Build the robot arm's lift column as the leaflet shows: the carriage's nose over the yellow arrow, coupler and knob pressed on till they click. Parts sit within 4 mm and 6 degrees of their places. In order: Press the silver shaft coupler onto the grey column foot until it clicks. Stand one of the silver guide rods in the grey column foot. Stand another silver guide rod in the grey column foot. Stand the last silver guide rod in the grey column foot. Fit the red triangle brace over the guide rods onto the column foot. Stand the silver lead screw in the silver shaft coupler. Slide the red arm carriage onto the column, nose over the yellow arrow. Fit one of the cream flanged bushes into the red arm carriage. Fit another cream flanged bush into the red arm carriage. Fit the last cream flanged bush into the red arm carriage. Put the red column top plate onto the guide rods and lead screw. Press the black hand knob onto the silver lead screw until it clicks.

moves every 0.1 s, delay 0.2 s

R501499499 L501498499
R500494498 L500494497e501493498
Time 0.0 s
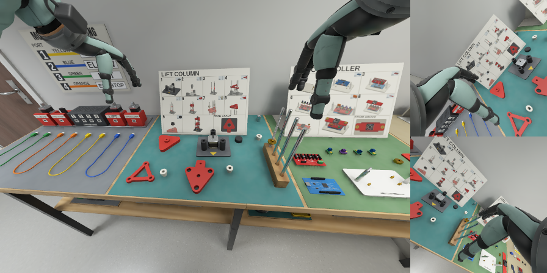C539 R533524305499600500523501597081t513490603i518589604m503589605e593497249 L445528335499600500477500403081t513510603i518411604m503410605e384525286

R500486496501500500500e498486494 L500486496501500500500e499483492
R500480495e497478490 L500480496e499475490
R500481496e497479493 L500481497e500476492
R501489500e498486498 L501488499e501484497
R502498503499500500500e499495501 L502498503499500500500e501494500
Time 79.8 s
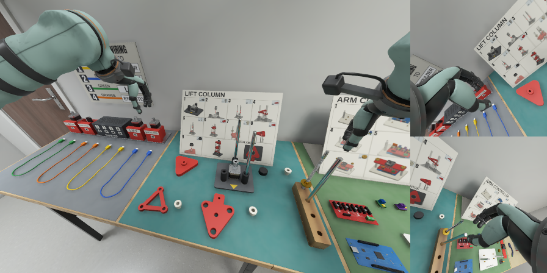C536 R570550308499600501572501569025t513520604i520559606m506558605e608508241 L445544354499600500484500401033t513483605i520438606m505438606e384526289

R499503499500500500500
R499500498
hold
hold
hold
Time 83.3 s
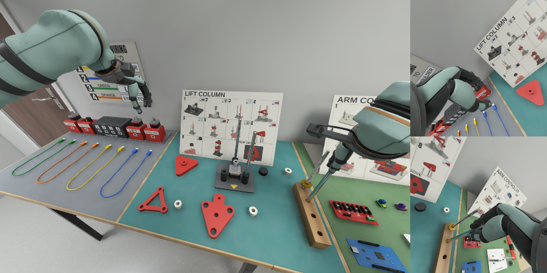C536 R570567308499600500572501569003t513529605i520542606m506546606e611514245 L445544354499600500484500401033t513483605i520438606m505438606e385526289

Rt501510497m500496498
hold
Rt501508498
hold
hold
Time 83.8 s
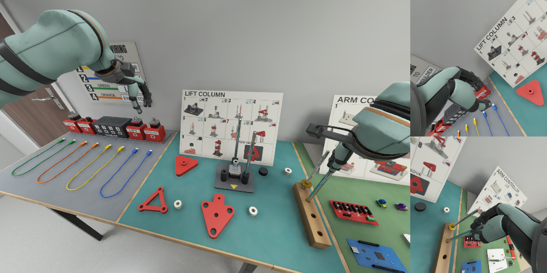C536 R570567308499600500572501569002t513531604i520544605m505547605e611514245 L445544354499600500484500401033t513483605i520438606m505438606e385526289

hold
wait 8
R500488498
R500477498
R499469498
R498465499
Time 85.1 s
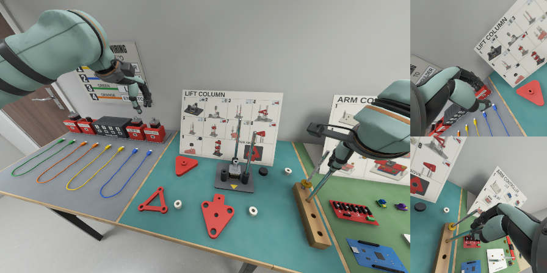C536 R570564308499600501572500569002t513531604i520544605m505547606e610512243 L445544354499600500484500401033t513483605i520438606m505438606e384526289

R493473499
R489485499
R485493500
R479497501
R471498503
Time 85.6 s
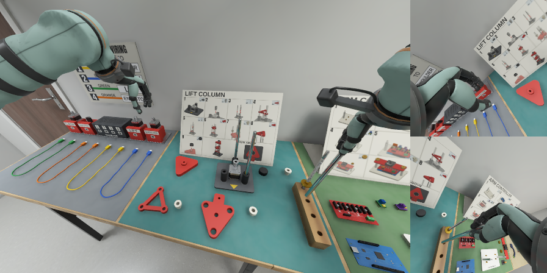C536 R566552308499600500572501569001t513531604i520544605m505547606e606507244 L445544354499600500484500401033t513483605i520438606m505438606e385526289

R464497505
R459495506
R456494509
R454495514
R454496518
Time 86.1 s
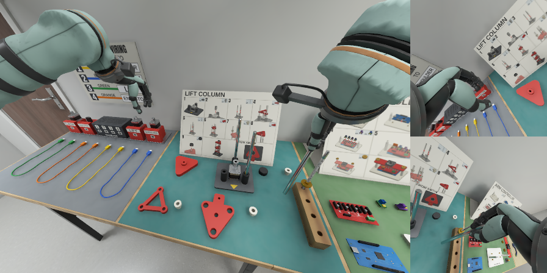C536 R547551311499600500572500569001t513531604i520544605m505547606e592502257 L445544354499600500484500401033t513483605i520438606m505438606e385526289

R456497522
R459498525
R465499525
R471500524
R477500521
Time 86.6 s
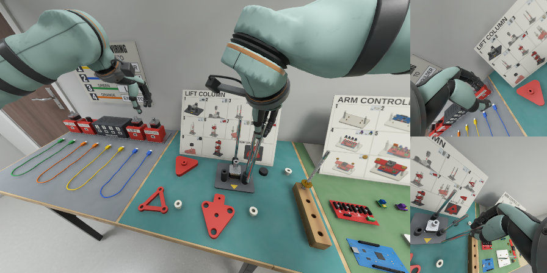C536 R523550323499600500572501569001t513531604i520544605m505547606e568501271 L445544354499600500484500401033t513483605i520438606m505438606e385526289

R482500519
R488501514
R493502509
R496502505
R498501503
